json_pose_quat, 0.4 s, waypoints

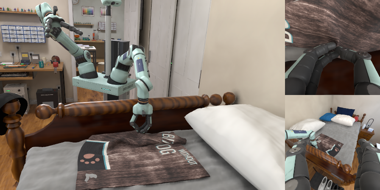R 709 242 1450, 30 87 -39, 94 -33 0, 152, tips 0 -92 177, 15 91 178, -15 91 178. L 580 687 921, -4 -2 -100, 57 -82 -1, 0, tips 0 19 172, 15 1 173, -15 10 172. Camera 1598 1186 1526, -85 -42 -32, -46 89 5
{"right": {"position": [0.709, 0.242, 1.450], "rotation": [0.321, -0.679, -0.483, -0.450], "gripper": 0.152, "thumb": [0.000, -0.092, 0.177], "index": [0.015, 0.091, 0.178], "middle": [-0.015, 0.091, 0.178]}, "left": {"position": [0.580, 0.687, 0.921], "rotation": [0.001, 0.954, 0.300, -0.023], "gripper": 0.000, "thumb": [0.000, 0.019, 0.172], "index": [0.015, 0.001, 0.173], "middle": [-0.015, 0.010, 0.172]}}

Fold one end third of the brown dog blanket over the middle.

{"right": {"position": [0.710, 0.242, 1.450], "index": [0.015, 0.090, 0.178]}, "left": {"position": [0.610, 0.705, 0.978], "rotation": [0.000, 0.940, 0.341, 0.009], "thumb": [0.000, 0.006, 0.167], "index": [0.015, 0.010, 0.168], "middle": [-0.015, 0.017, 0.167]}}
